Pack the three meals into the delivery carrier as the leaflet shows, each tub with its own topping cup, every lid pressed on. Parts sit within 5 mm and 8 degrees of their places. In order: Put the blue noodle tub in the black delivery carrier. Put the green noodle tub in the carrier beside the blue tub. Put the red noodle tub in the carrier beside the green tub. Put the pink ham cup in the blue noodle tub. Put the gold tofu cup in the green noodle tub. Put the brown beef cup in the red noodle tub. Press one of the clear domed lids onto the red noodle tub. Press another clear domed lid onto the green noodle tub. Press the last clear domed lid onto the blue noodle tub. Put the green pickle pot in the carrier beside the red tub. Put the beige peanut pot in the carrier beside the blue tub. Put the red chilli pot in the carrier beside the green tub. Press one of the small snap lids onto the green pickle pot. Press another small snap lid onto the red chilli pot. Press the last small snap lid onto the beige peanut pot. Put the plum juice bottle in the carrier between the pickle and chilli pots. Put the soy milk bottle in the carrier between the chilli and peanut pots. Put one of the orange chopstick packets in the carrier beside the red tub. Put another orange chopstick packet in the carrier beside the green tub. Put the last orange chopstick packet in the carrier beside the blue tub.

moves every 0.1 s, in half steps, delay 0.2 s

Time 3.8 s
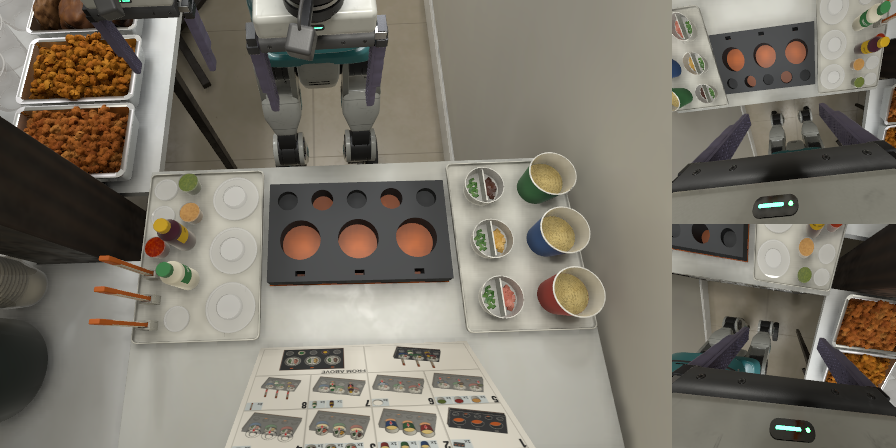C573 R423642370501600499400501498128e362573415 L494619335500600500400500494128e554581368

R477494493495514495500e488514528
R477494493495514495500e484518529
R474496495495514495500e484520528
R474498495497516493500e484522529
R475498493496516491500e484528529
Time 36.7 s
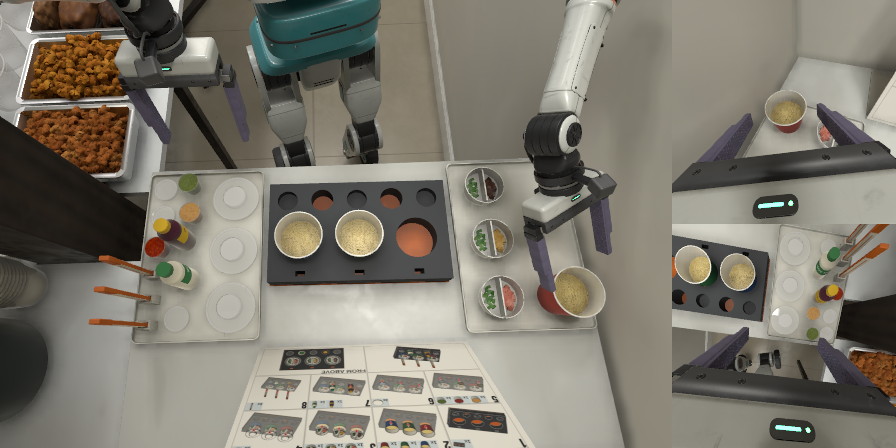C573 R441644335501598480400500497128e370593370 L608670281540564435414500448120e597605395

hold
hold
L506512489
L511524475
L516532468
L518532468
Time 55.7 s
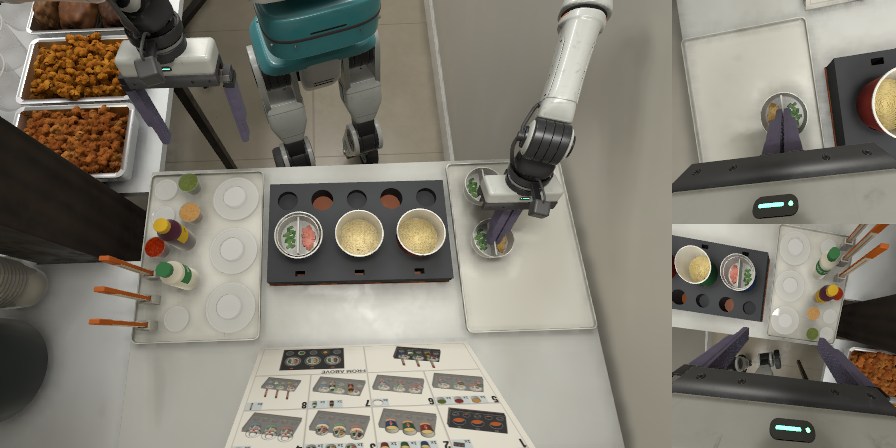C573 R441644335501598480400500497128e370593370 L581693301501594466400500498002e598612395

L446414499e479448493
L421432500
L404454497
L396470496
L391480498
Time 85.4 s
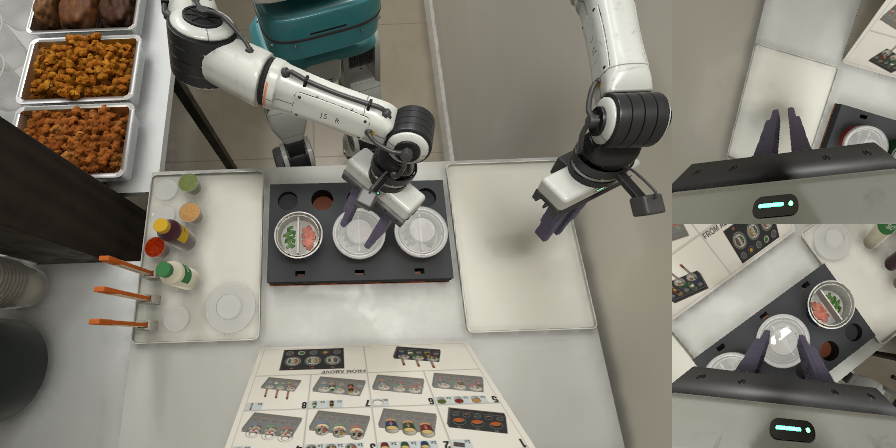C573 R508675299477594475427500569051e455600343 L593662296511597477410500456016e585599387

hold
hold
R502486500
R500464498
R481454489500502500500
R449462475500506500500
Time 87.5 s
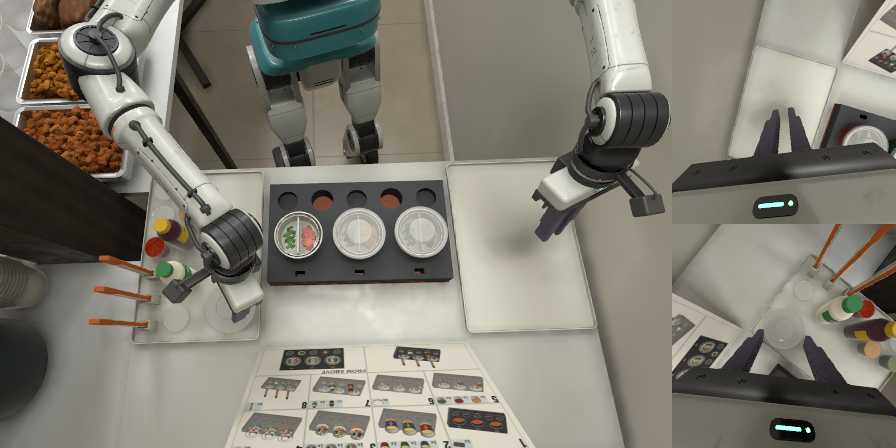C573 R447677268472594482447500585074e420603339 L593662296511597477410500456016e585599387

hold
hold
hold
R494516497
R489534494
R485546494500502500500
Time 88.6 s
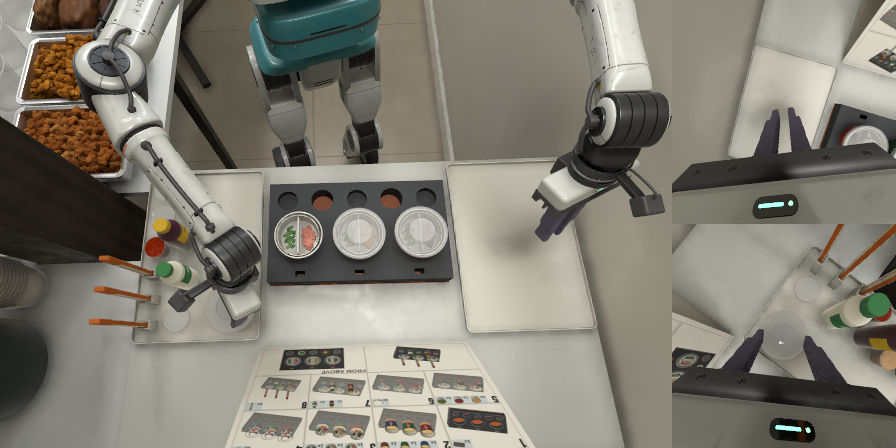C573 R443690266470594483448500586074e420610337 L593662296511597477410500456016e585599387

R495516495
hold
hold
R502500500500500500473
hold
R500500502
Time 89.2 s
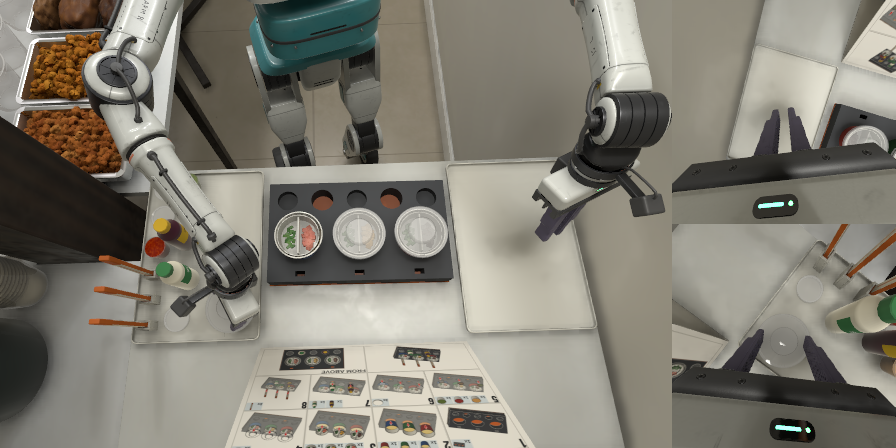C573 R441696265470594482448500586074e420614337 L593662296511597477410500456016e585599387

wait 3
R500500500500500500495
hold
hold
R500476500e497478504
R502448500
R509420507
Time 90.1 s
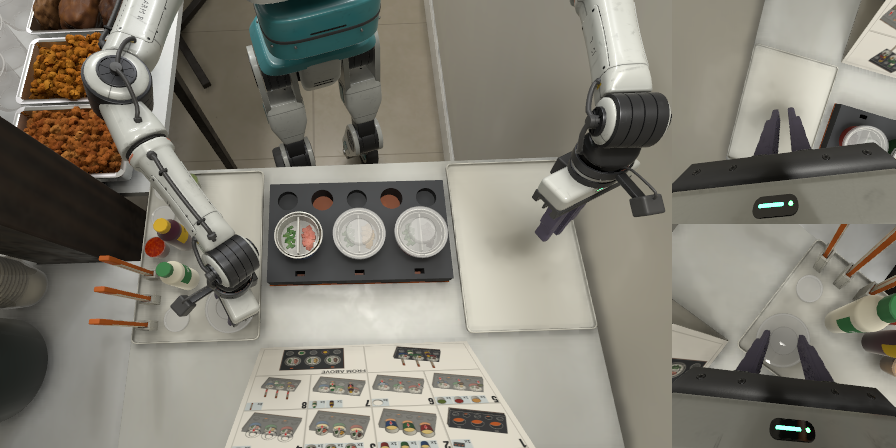C573 R441696265470594483448500586051e420614337 L593662296511597477410500456016e585599387

R520408519500500500500
R538414535
R556432554
R570456566e513462508
R576472570e519468507
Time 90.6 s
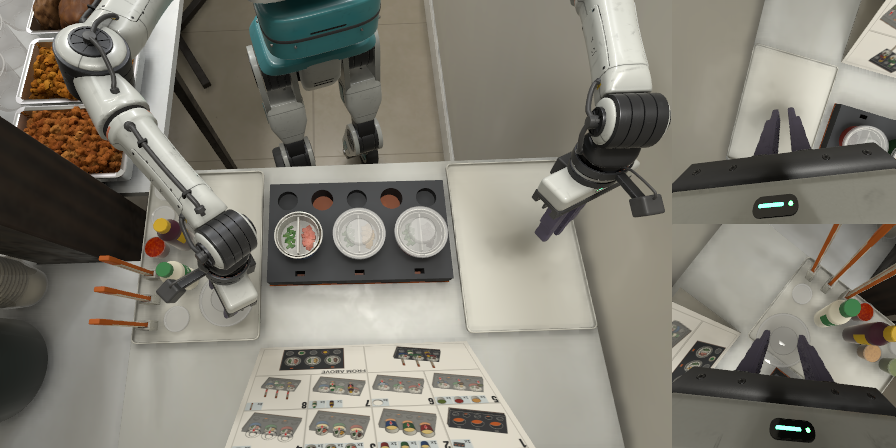C573 R446676269471594482448501585051e417602339 L593662296511597477410500456016e585599387

R579482573e528476504
R579484575e532480502
R579486575e536484503
R574488568e538486503
R550510547
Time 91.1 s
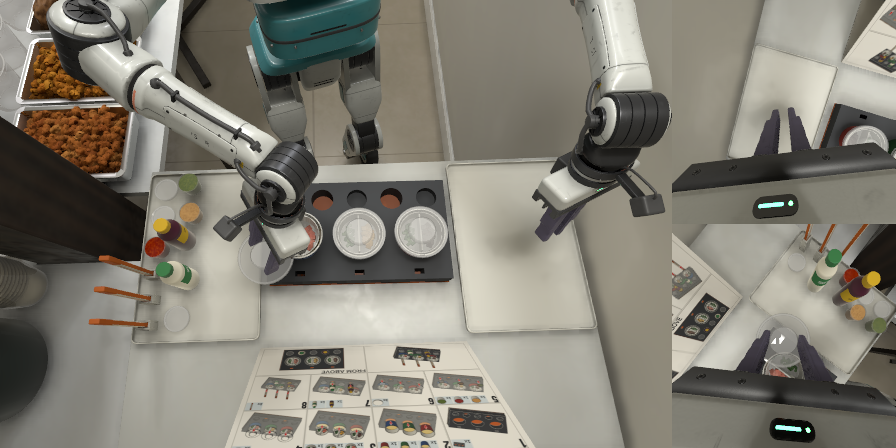C573 R466668289470594482448500585051e423594340 L593662296511597477410500456016e585599387

R525528523
R509524509
R502508502
hold
hold
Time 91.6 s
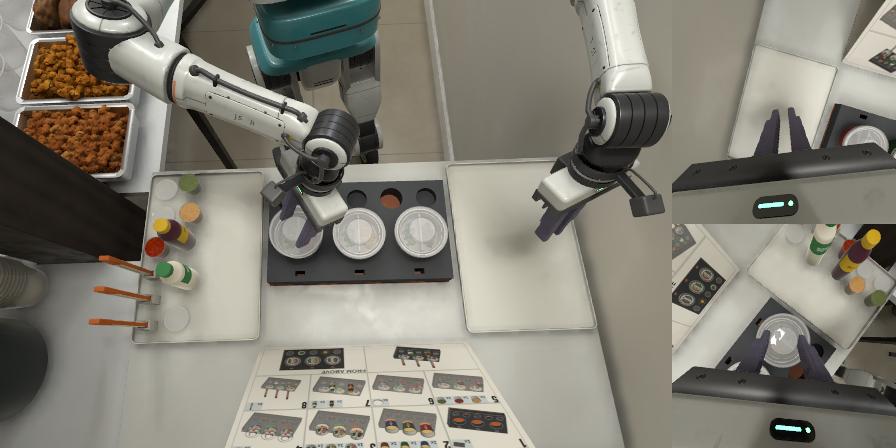C573 R478670300470594482448500586051e429594340 L593662296511597477410500456016e585599387

hold
R502508498
R504516497
R504516499
R502514500
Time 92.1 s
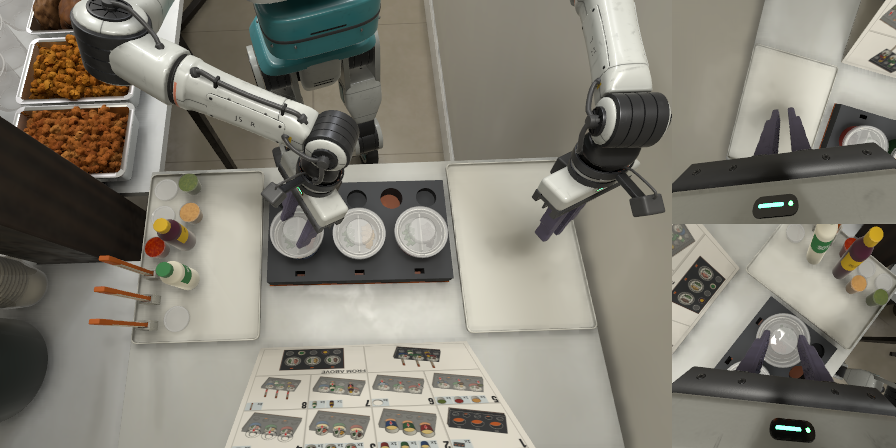C573 R478671299471594482448500585051e429594340 L593662296511597477410500456016e585599387

R500514500
R500514500
R500514500
R502512500
R500506500
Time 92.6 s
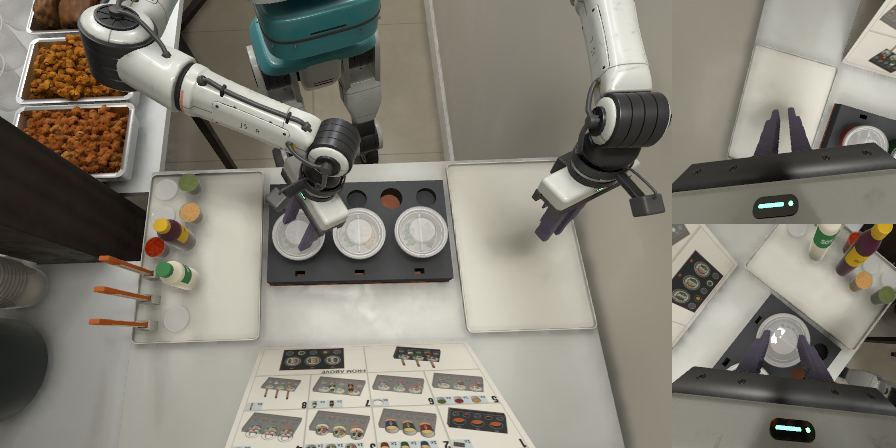C573 R478675299470594482448500586051e430597339 L593662296511597477410500456016e585599387

R502502500
hold
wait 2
R502502500500500498514
hold
hold
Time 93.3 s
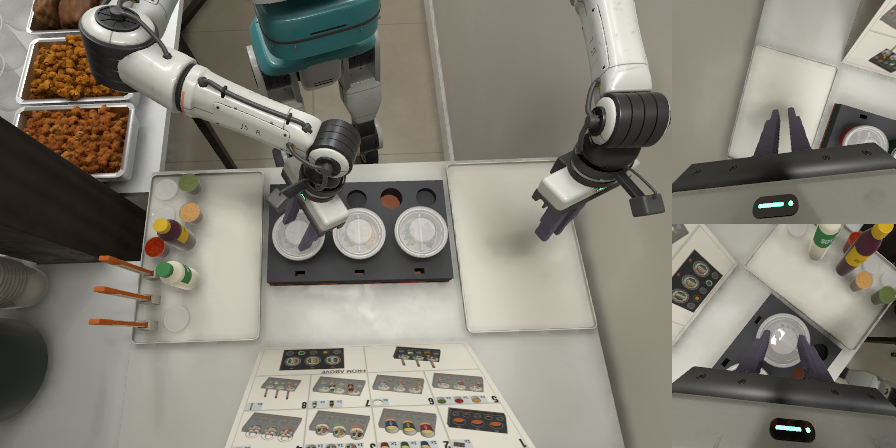C573 R478675299470594482448500586051e430597339 L593662296511597477410500456016e585599387

hold
hold
hold
R500488500
R498466500
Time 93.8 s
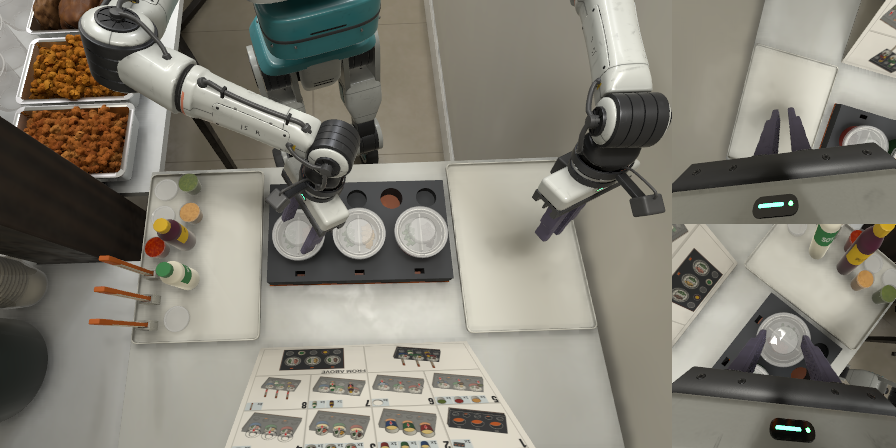C573 R479676299471594482448500586065e430597339 L593662296511597477410500456016e585599387

R483456510500502500500
R456462527500506500500e454468512
R430480541500508500493
R417500550500510500500
R412514553502512502500
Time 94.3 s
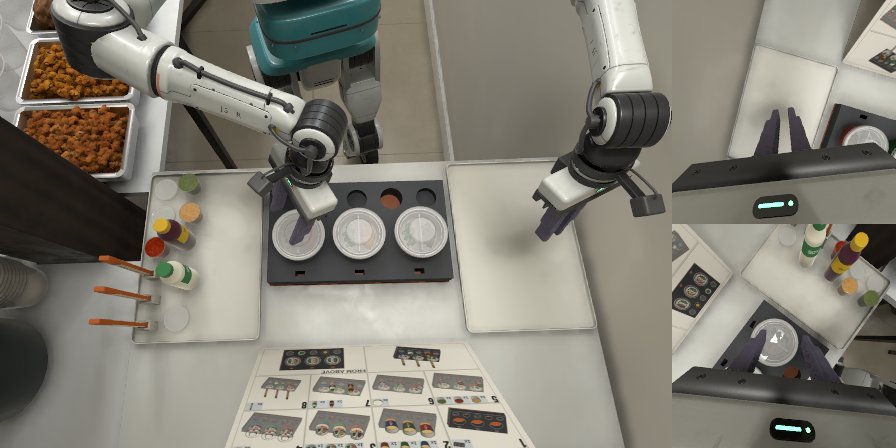C573 R472667303471594483450501587065e425592341 L593662296511597477410500456016e585599387

R412518553502512502500
R410520553502512500500
R410518553502512500500e415508533
R410518555502512502500e420510538
R412518555502512502500e420518542
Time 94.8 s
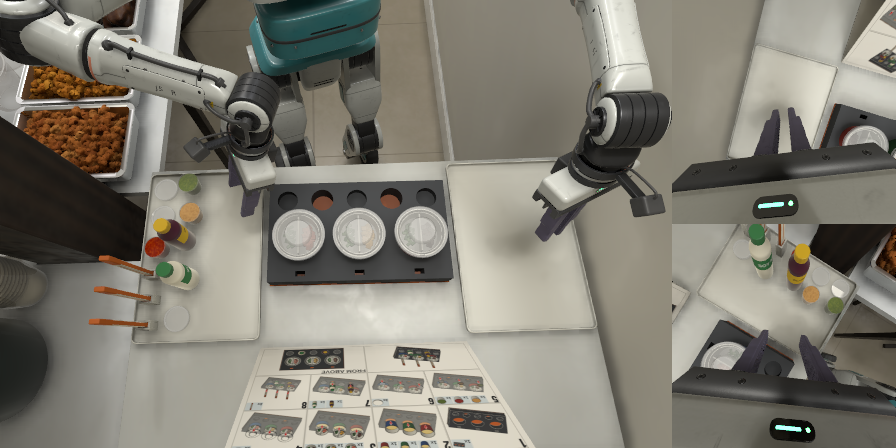C573 R448671318470594486459501591058e401593347 L593662296511597477410500456016e585599387

R412518553502512500500
R415518551502512500500
R426516545502510502500
R445510533500508502500
R467506520
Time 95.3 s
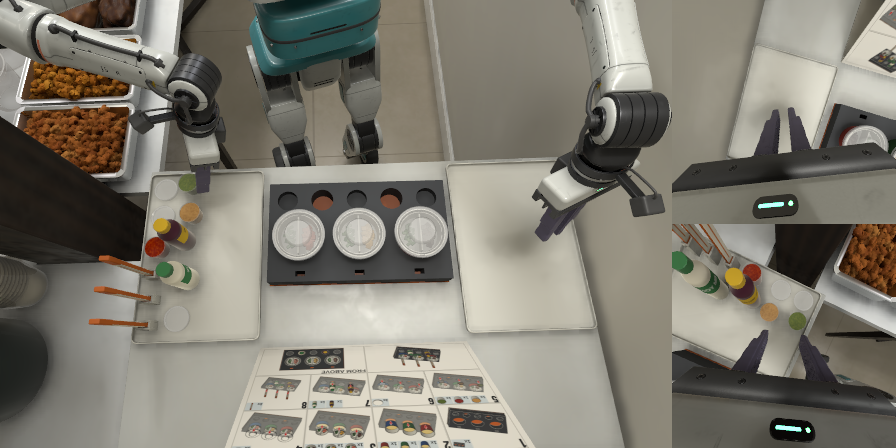C573 R427676331469594489468501595058e377599360 L593662296511597477410500456016e585599387

R487504508
hold
R500500500
hold
hold
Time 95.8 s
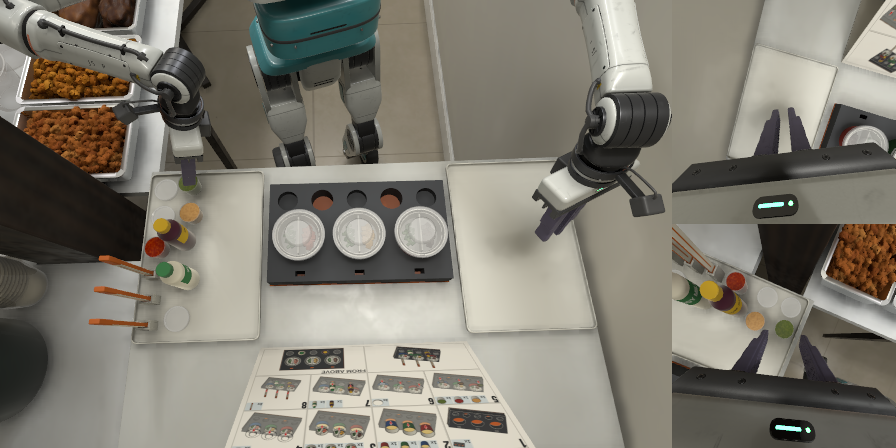C573 R419677336468594490471501596058e370603366 L593662296511597477410500456016e585599387

R494516499
R488532496
R485544494
R483546494
R484542496
R488536496500500500500
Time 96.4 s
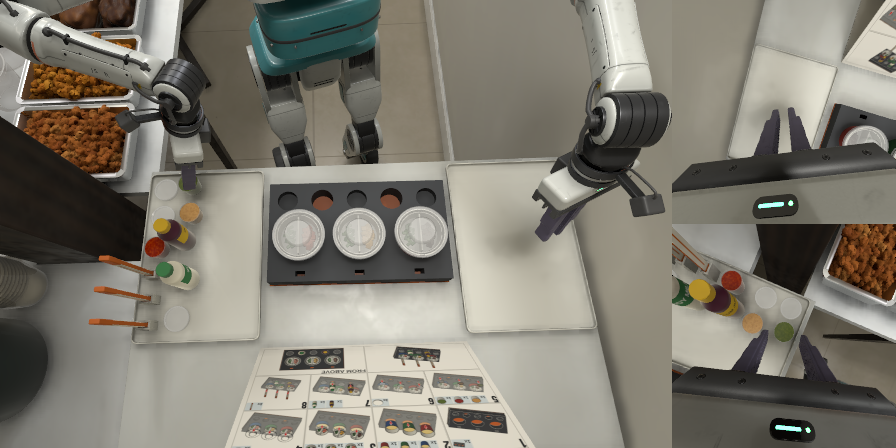C573 R417683335467594490472500596058e369606367 L593662296511597477410500456016e585599387

R490532497e494524503
R490526497e496526503
R492516497e493514505
R498504500
hold
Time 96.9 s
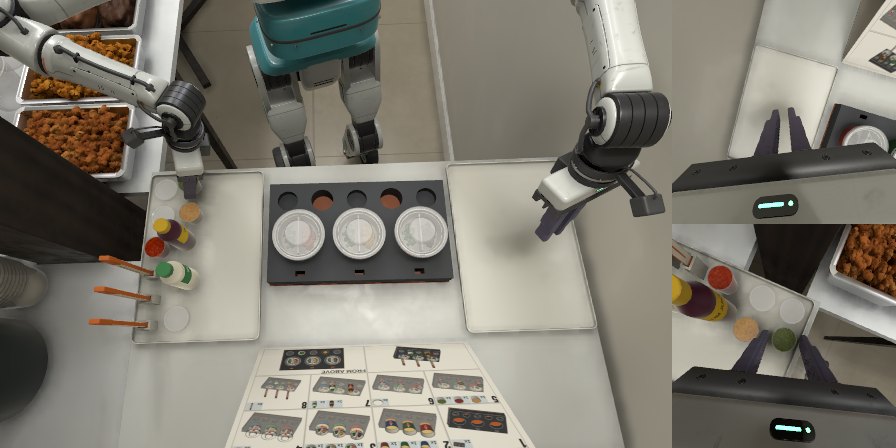C573 R413693334467594490472500596058e368611367 L593662296511597477410500456016e585599387

R502500500500500500484
hold
R500500500
hold
hold
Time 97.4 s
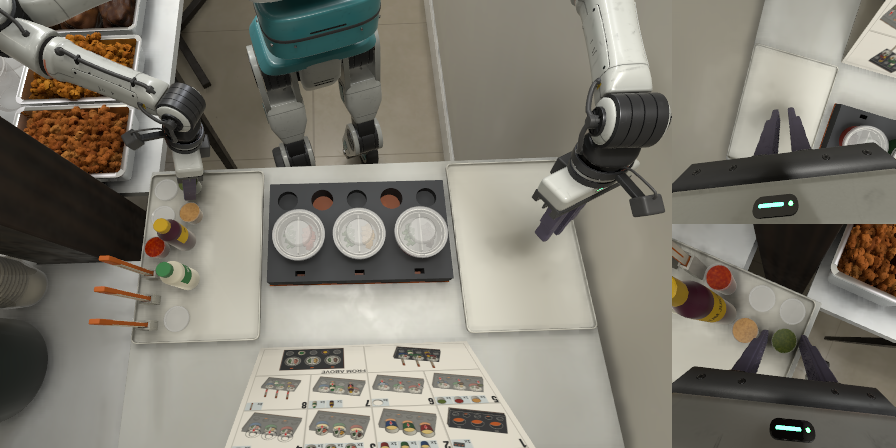C573 R413694334467594490472500596058e368612368 L593662296511597477410500456016e585599387

hold
R500476500500500500497
R500450500
R500424500
R500406500
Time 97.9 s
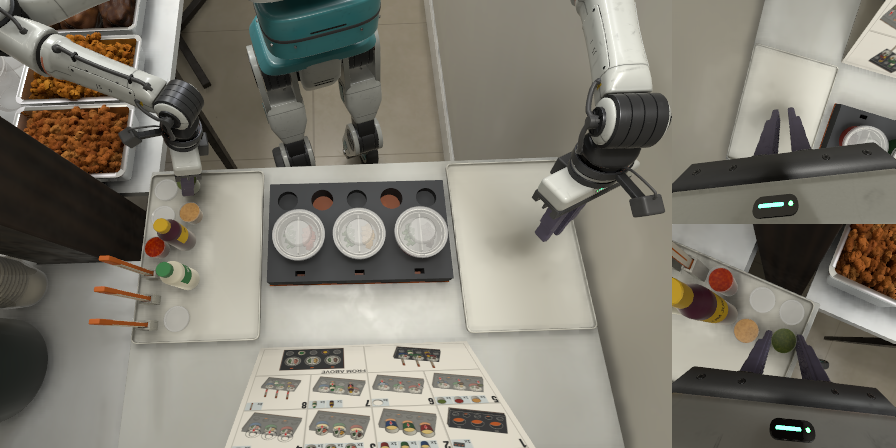C573 R413690334467594490472500596044e367612368 L593662296511597477410500456016e585599387

R500396500
R502394498
R512396498502496502500e513458492
R527402497502490502500
R555426495500482502500
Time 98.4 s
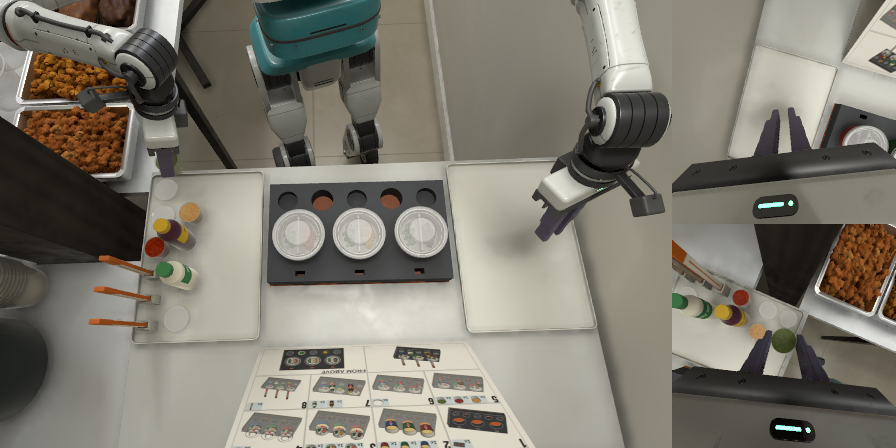C573 R413664334468594490471500596044e366607371 L593662296511597477410500456016e585599387

R582456493500474500500e554440461
R596490488500468500500e564440458
R600514489500464500500e570456455
R604528489502464500500
R604530489500464498500
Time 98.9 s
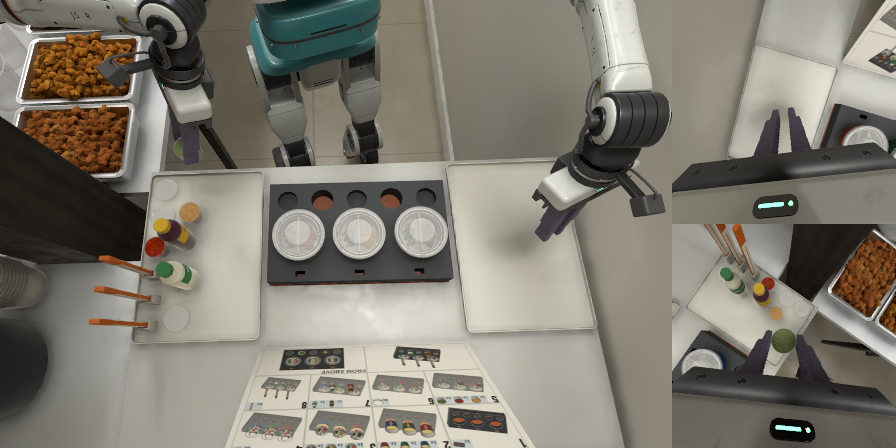C573 R433651332470594483450500587044e378592362 L593662296511597477410500456016e585599387

R606530490500464498500
R606530490500464498500
R606530490500464498500e581494466
R606530490500464498500e580496472
R606528490498464498500
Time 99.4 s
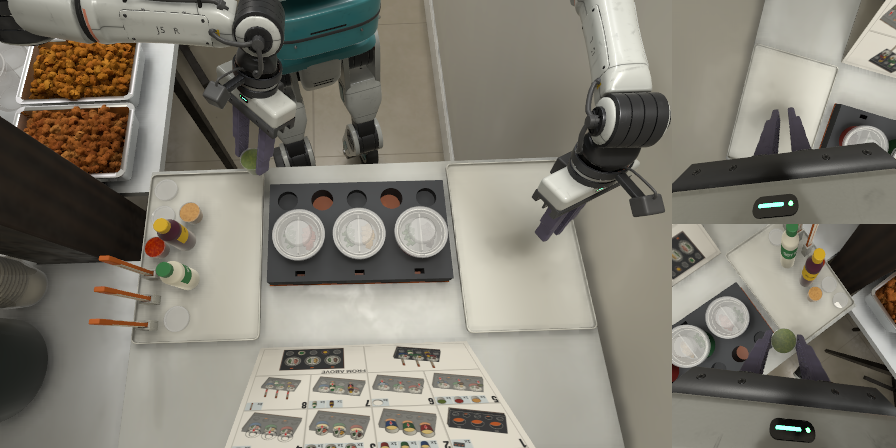C573 R461658329477594475424499565044e400587349 L593662296512597477410500456016e585599387

R606528490498464498500
R606530490500464498500
R606530492500464498500
R606528492501464496500
R606528490500464498500
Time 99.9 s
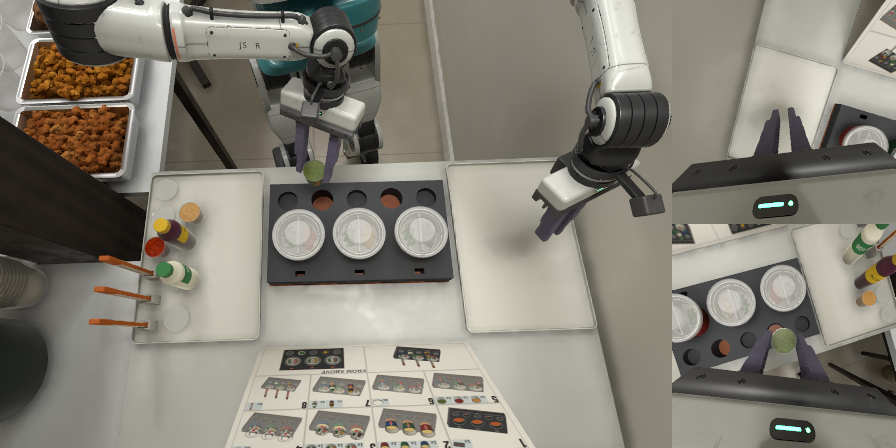C573 R490666327486594469407499537044e424589343 L593662296512597477410500456016e585599387

R606528490498462498500
R608528490498462498500
R606528490498464498500
R606528492500464498500
R606528492500464498500e571532515
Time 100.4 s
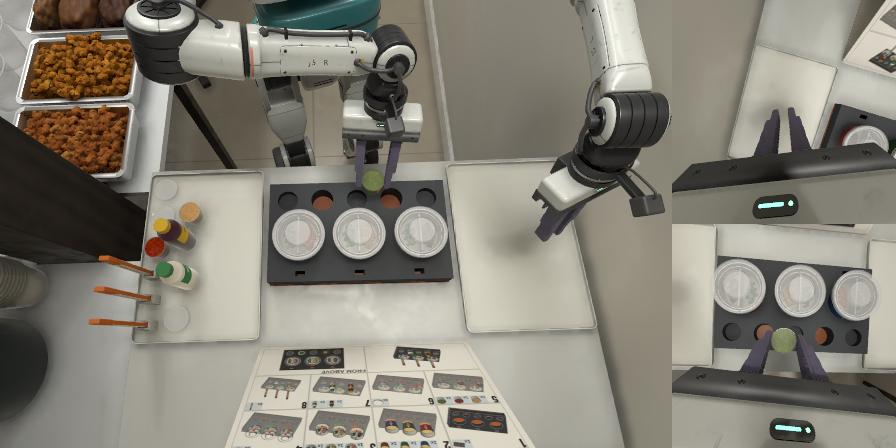C573 R519674325498594466400499503044e445596341 L593662296512597477410500456016e585599387

R600528491498466498500e566530519
R580522492498472498500e552522519
R555514495498480498500e535520513
R529506496e515512506
hold
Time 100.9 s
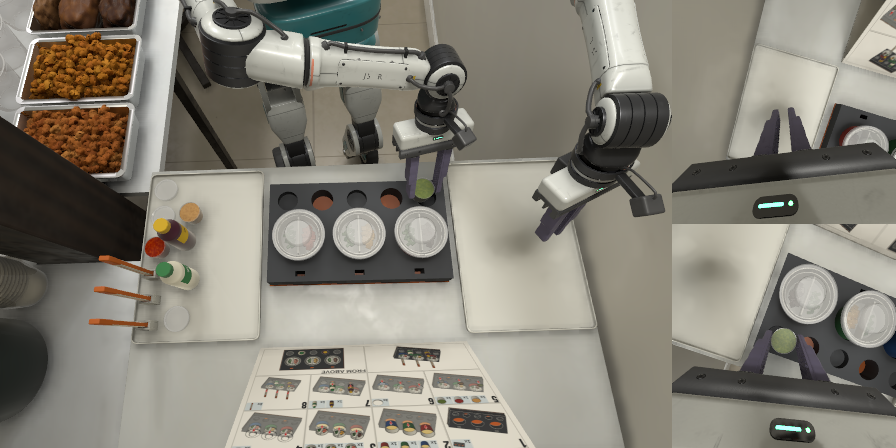C573 R543680323507594468403499476044e464604346 L593662296511597477410500456016e585599387

R500502498
hold
hold
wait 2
R500502498
R500506498
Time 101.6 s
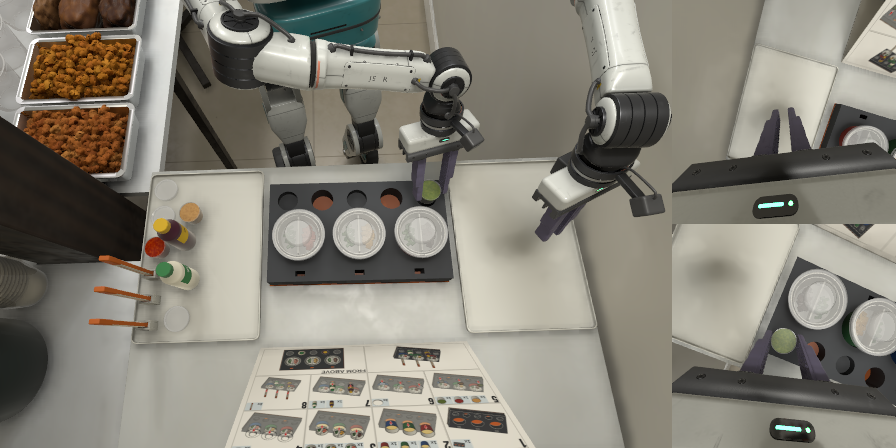C573 R546681323509594467404500472044e466606347 L593662296511597477410500456016e585599387

R500510500
R502512500
R502512500
R500512500
R498512500
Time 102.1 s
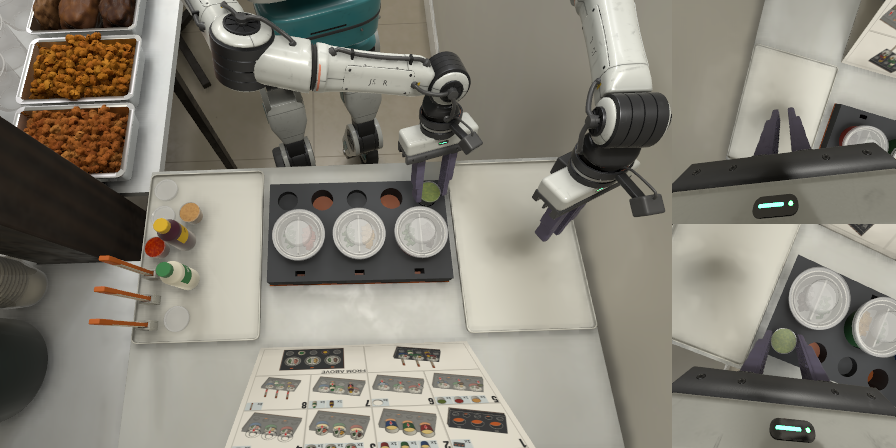C573 R547683323509594467404500472044e466607347 L593662296511597477410500456016e585599387

R498510500
R500510500
R500510500500500500510
hold
hold
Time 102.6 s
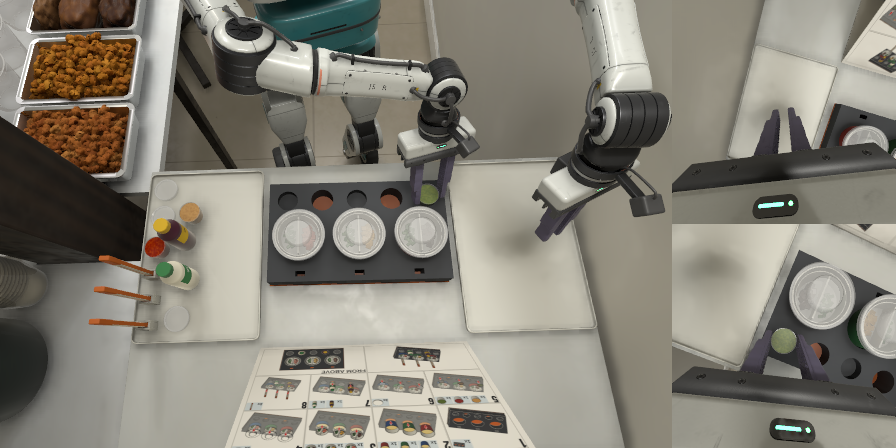C573 R547686323509594467404500472044e466609346 L593662296511597477410500456016e585599387

hold
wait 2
R500476500
R494454501
R463450507502502500500e463460489
R432460513504504501504
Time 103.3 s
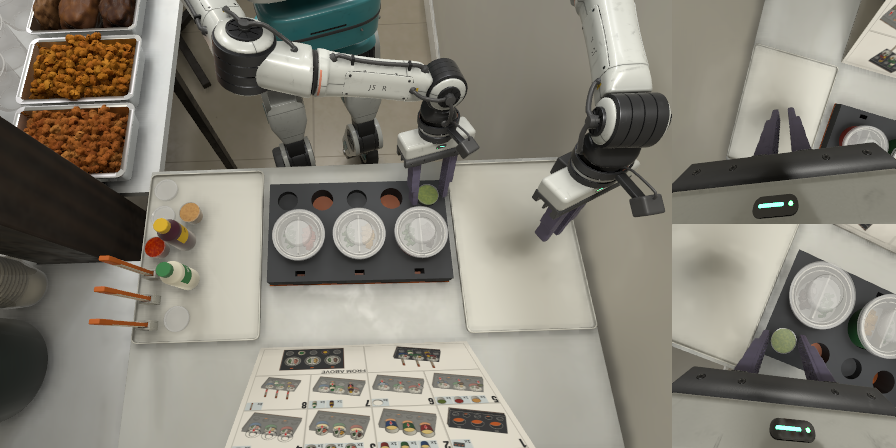C573 R547685322509594467404500472054e466608346 L593662296511597477410500456016e585599387

R407476516504504501500
R396494521504506503500
R392502520504506503500
R392502520506506503500e407484488
R392502522506508503500
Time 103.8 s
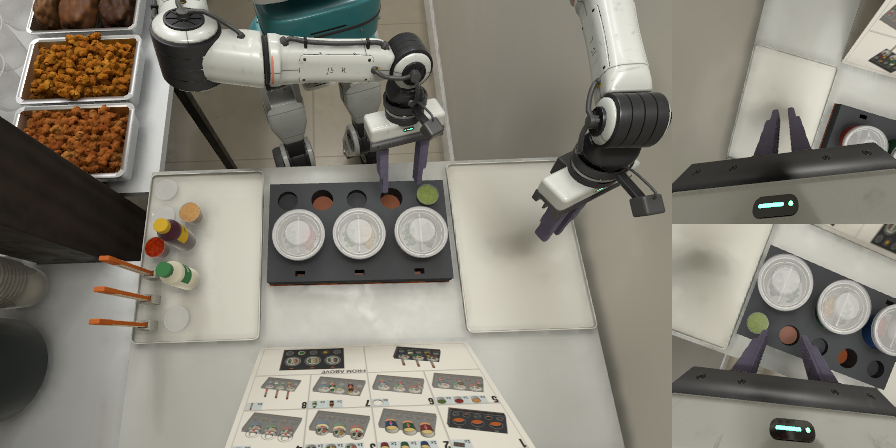C573 R528676326508595469403500475058e448600341 L593662296511597477410500456016e585599387

R392502522506508503500
R391502518506506503500
R392502512506506503500
R390502508506508503500e399500519
R391502502506508503500e393500528
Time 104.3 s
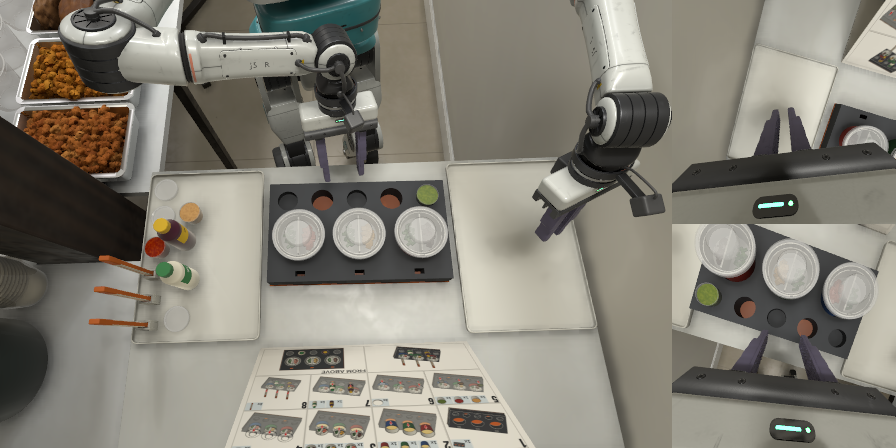C573 R499676332506596472402501481058e422598340 L593662296511597477410500456016e585599387

R392502496506506503500
R392502490506506503500
R393502484504508503500
R394502480504508503500
R394502476506506503500
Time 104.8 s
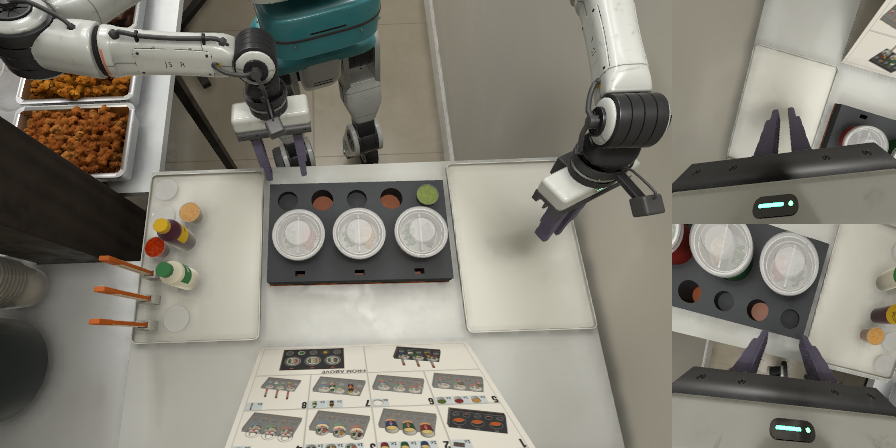C573 R469676331504597476401501486058e392600348 L593662296511597477410500456016e585599387

R397502472506506501500e425522567
R397500472504506501500
R397500472504506503500
R397502472504506503500
R402502475504506503500
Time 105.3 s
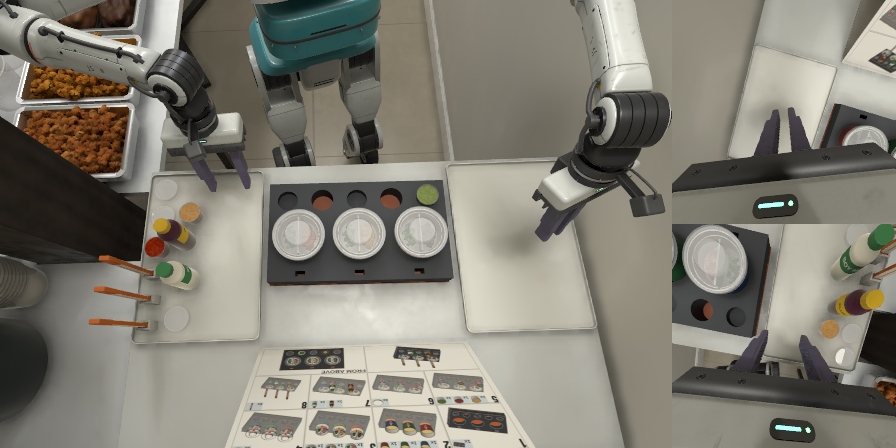C573 R443677326503598480400501492058e369608366 L593662296511597477410500456016e585599387

R422500480502506502500
R447500485502504502500
R473500492
hold
hold
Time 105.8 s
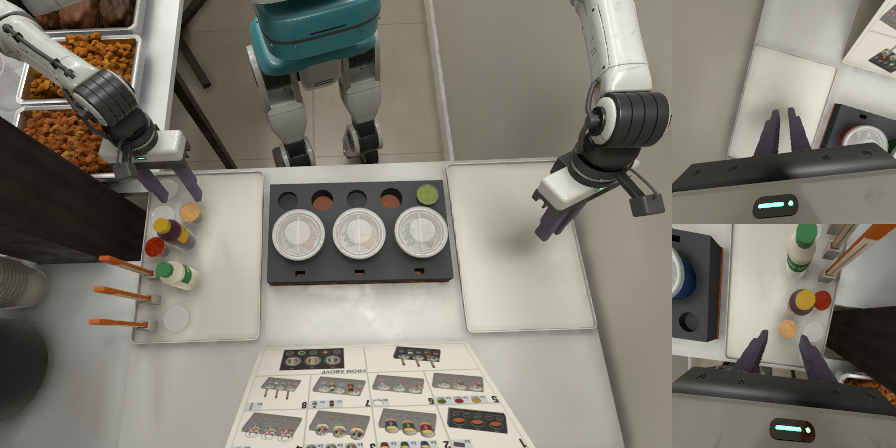C573 R418677319501599483400501497058e360615379 L593662296511597477410500456016e585599387

hold
hold
R500516498
R501534496
R501546494
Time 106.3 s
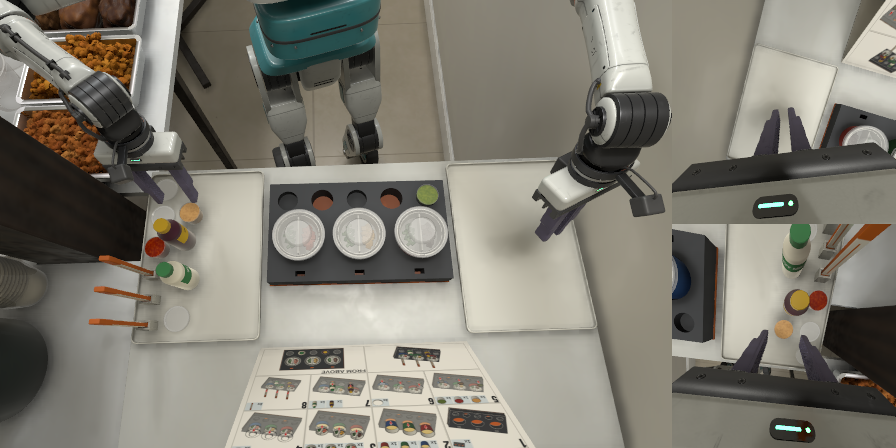C573 R417677319501599483400500497058e360615380 L593662296511597477410500456016e585599387

R499548492
R499544494
R501538494498502500500
R501534494
R501528494
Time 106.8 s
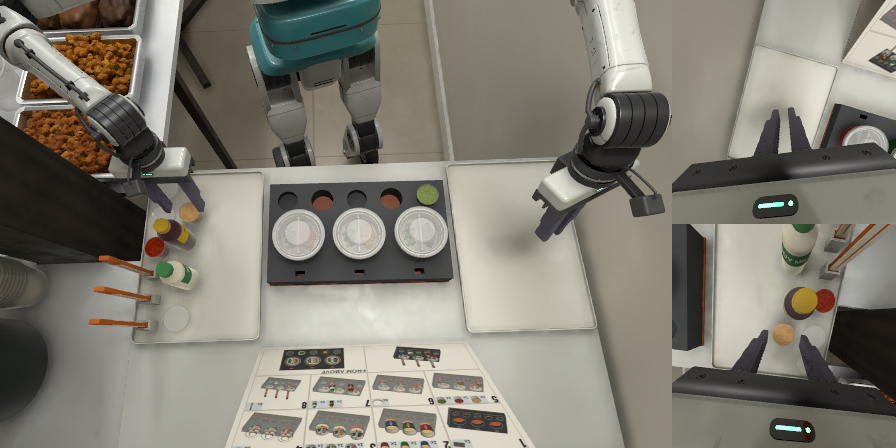C573 R417687317500599483400500497058e361616378 L593662296511597477410500456016e585599387

R501516496
R500504500
hold
R500498500500500500484
hold
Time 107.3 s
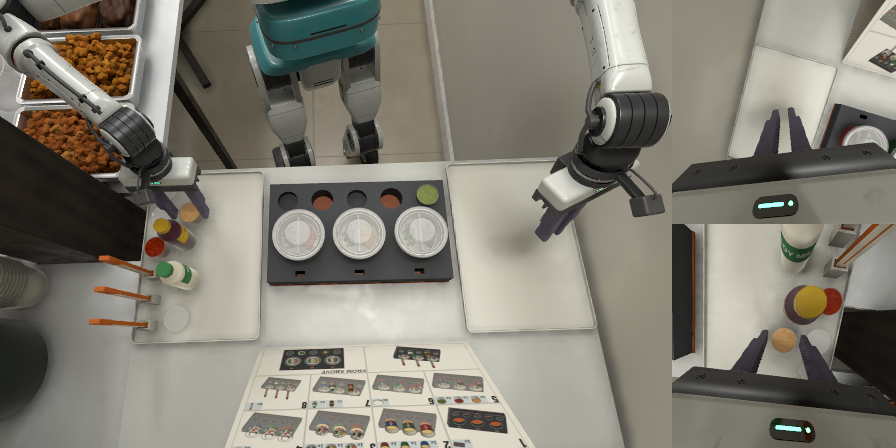C573 R417694316500598483400500498058e361616377 L593662296511597477410500456016e585599387

R500500500
hold
hold
R500500500500498500497
hold
hold
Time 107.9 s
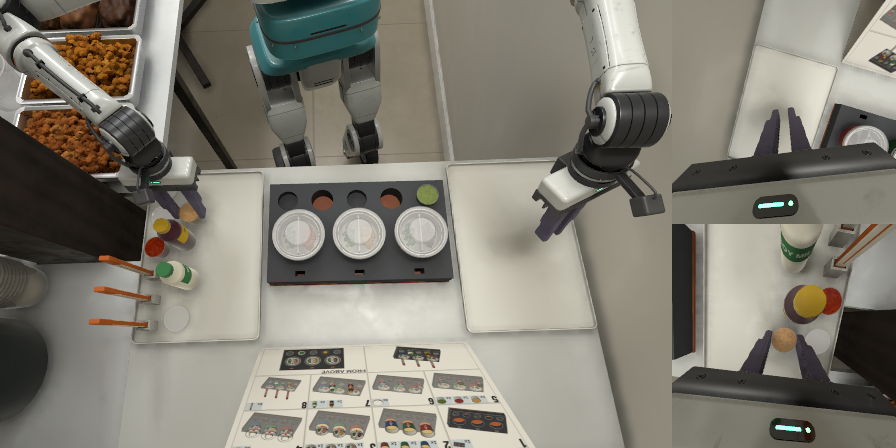C573 R417694316500598483400500498044e361616377 L593662296511597477410500456016e585599387

R502478500
R508458501
R536450503e513478481
R568454507
R588466507
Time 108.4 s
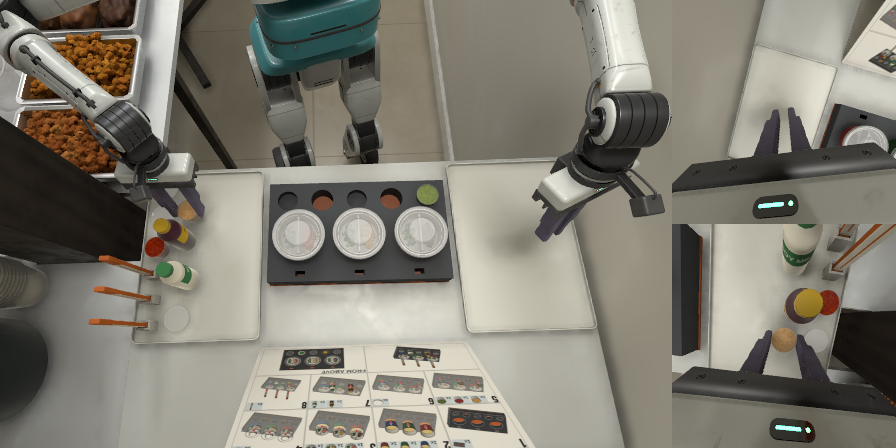C573 R417690316500598483400500497044e361616378 L593662296511597477410500456016e585599387

R598480509
R600484509
R599484511e567468436
R601484511e572464441
R600484509
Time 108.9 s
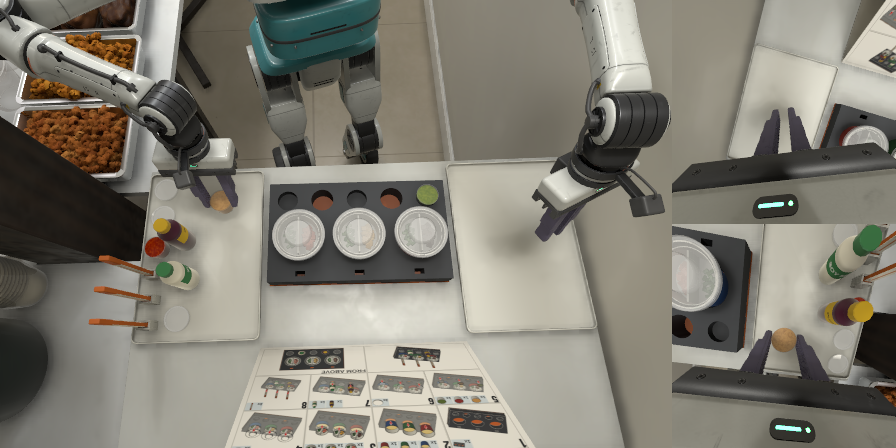C573 R441681318500598483400499497044e373608362 L593662296512597477410500456016e585599387

R600486509
R591492510
R562510506
R528528502
R508522501
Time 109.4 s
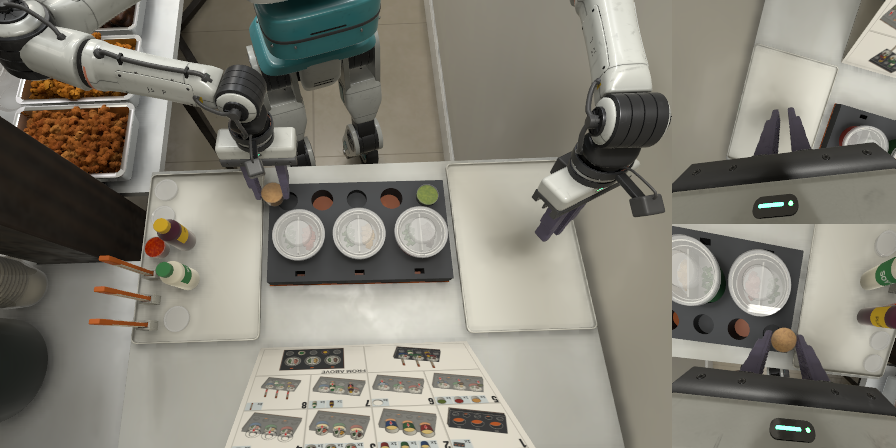C573 R465678321500598483400499497044e395601347 L593662296512597477410500456016e585599387

hold
hold
hold
hold
hold
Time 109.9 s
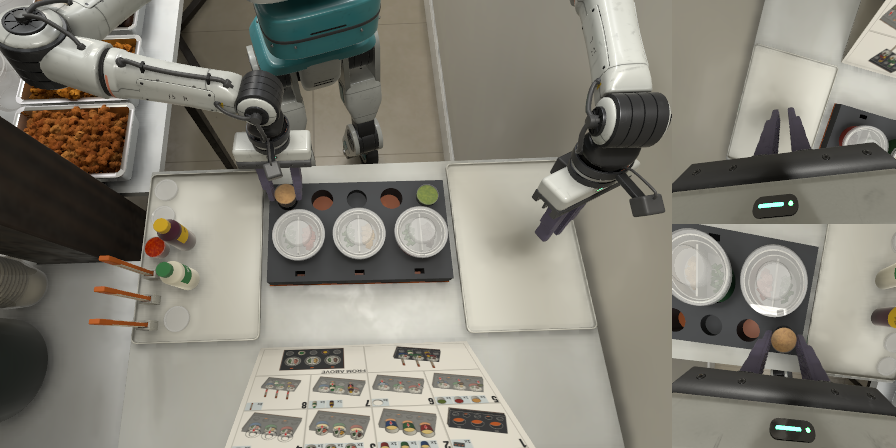C573 R471681322500598483400500497044e398602345 L593662296511597477410500456016e585599387

R500500498
R500502498
R500506498
R500510498
R500510500
R500510500
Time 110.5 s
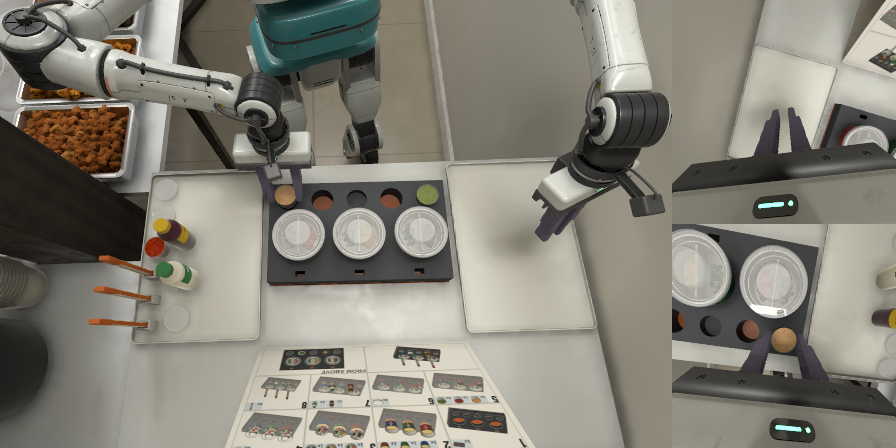C573 R471682321500598483400500497044e398602345 L593662296511597477410500456016e585599387

R500512500
R500512500
R500512500
R502510500
R500510500500502500510
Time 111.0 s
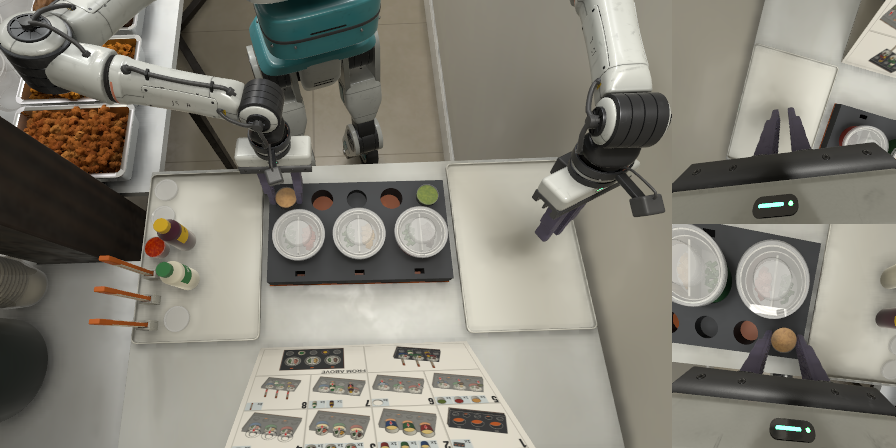C573 R471685321500598483400500497044e398604344 L593662296511597477410500456016e585599387

R500506500
R500504500500500500500
hold
hold
hold
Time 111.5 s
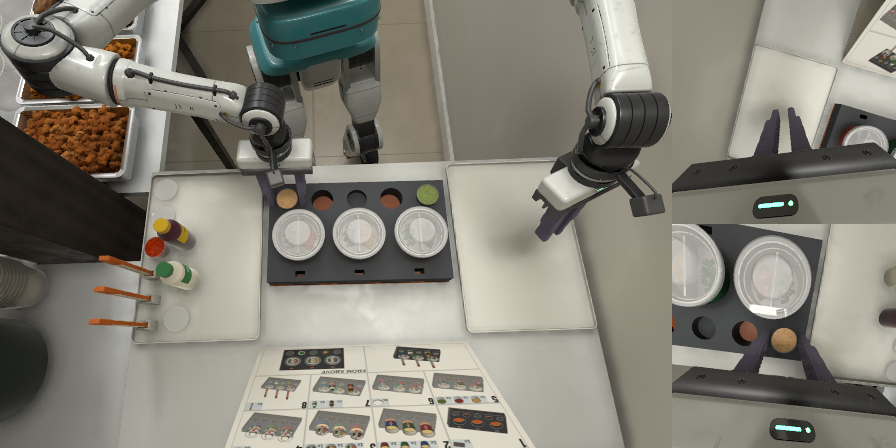C573 R471687321500598483400500498054e399605344 L593662296511597477410500456016e585599387

R500476500e497484504
R494450499500502500500e489470511
R467440490500510500500
R436444480500518500504
R415456471500524500500
R403468467500530500500
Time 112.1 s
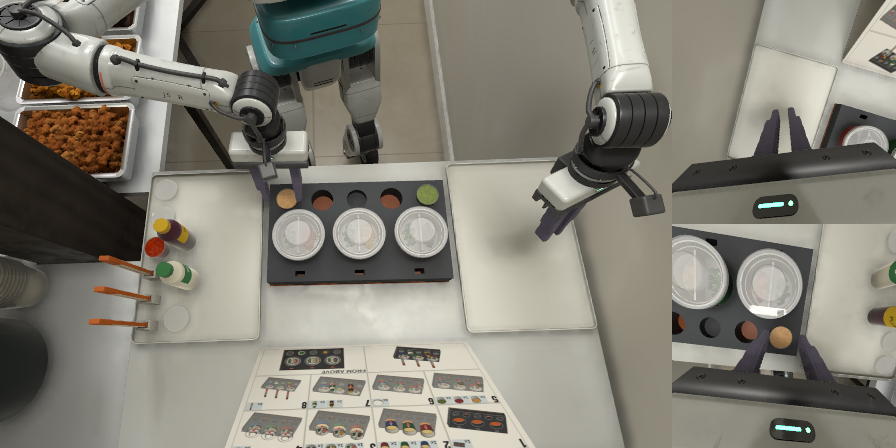C573 R468679320500598482400500501054e396601346 L593662296511597477410500456016e585599387

R399474467500532500500
R397476466500530502500e448504542
R397476466500530502500
R399474467500530502500
R399474467500530502500
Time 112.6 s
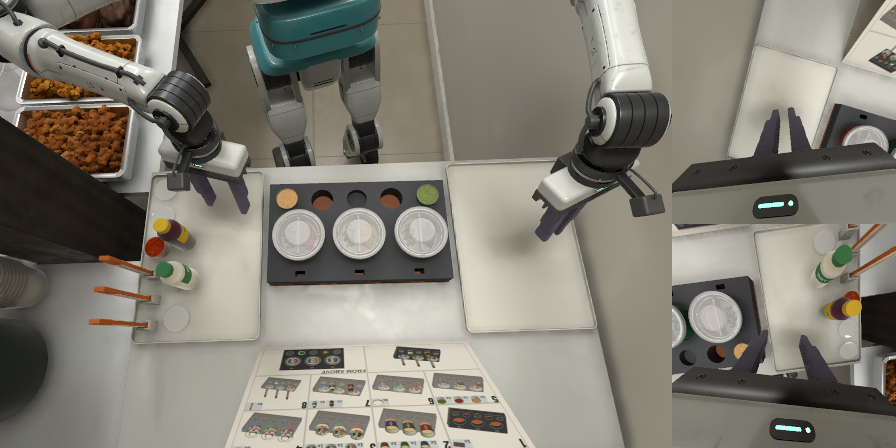C573 R443669312496598483404501527058e379602358 L593662296511597477410500456016e585599387

R399476467500530500500
R397480466500532500500
R401490467500532502500e483504520
R423528474500528502500
R448564483500524502500
